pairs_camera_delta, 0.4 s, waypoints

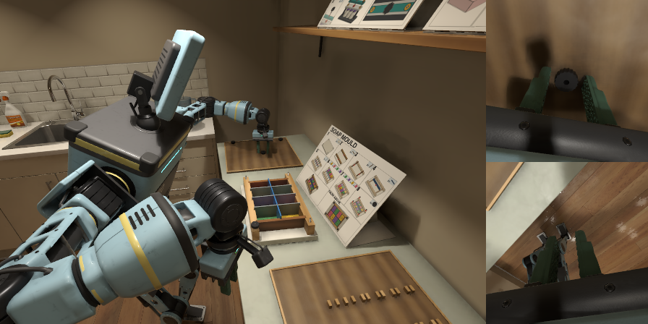R -29 252 520, 4 87 49, -38 47 -79, 22. L 115 -62 1412, 4 87 49, -98 -4 17, 40. Base. Camera 674, -4 -87 -49

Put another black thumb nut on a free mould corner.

R: rotation rx=+0.0 ry=+0.0 rz=+0.1 | L: position x=+0 y=+0 z=+0 rotation rx=+0.0 ry=+0.0 rz=-0.1 grip=-40 | base forward=+0 left=+0 turn_left=+0.0
